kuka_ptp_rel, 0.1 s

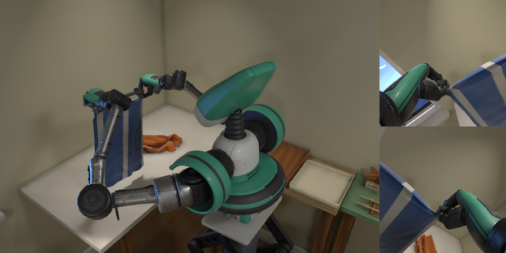R joints 76 24 -41 118 21 -100 47, 540 -69 445, 53 2 -85, 85 3 53, 0, tips 13 39 123, 24 49 125, 6 43 123, -10 43 56, -22 42 51. L joints 87 54 -45 119 50 -81 46, 540 174 479, 53 -7 -85, -84 11 -53, 0, tips 15 -37 125, 25 -48 125, 7 -48 126, -10 -43 56, -22 -42 51. Torso joints 275. Base. Camera -424 848 1072, 52 -68 -51, -79 -61 0

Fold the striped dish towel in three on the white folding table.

R: PTP_REL {A1 0.28, A2 -0.13, A3 0.36, A4 1.21, A5 0.69, A6 -1.92, A7 0.10}
L: PTP_REL {A1 -0.72, A2 1.32, A3 0.69, A4 2.13, A5 0.50, A6 -0.35, A7 0.92}
